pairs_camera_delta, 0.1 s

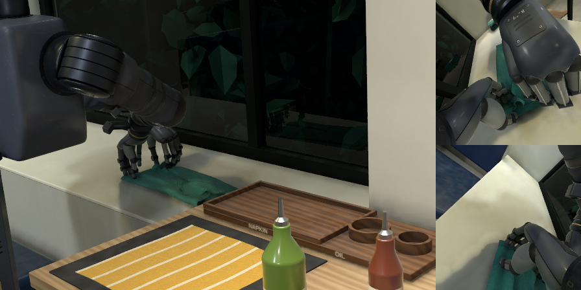R -254 81 2091, 8 96 27, -53 -20 83, 30, tips 15 24 124, 21 69 125, 4 69 125, -13 70 122, -28 72 109. L -167 57 2167, 7 96 28, -73 -14 67, 30, tips 15 -24 125, 21 -69 125, 4 -69 125, -13 -70 122, -28 -72 109. Base. Camera 652, -7 -96 -27

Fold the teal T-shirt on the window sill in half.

R: position x=+0 y=+1 z=+1 grip=-1 thumb thumb_x=+0 thumb_y=+0 thumb_z=+0 index index_x=+0 index_y=+0 index_z=+0 middle middle_x=+0 middle_y=+0 middle_z=+0 ring ring_x=+0 ring_y=+0 ring_z=+0 little little_x=+0 little_y=+0 little_z=+0 | L: position x=+1 y=+4 z=+1 grip=+1 thumb thumb_x=+0 thumb_y=+0 thumb_z=+0 index index_x=+0 index_y=+0 index_z=+1 middle middle_x=+0 middle_y=+0 middle_z=+0 ring ring_x=+0 ring_y=+0 ring_z=+0 little little_x=+0 little_y=+0 little_z=+0
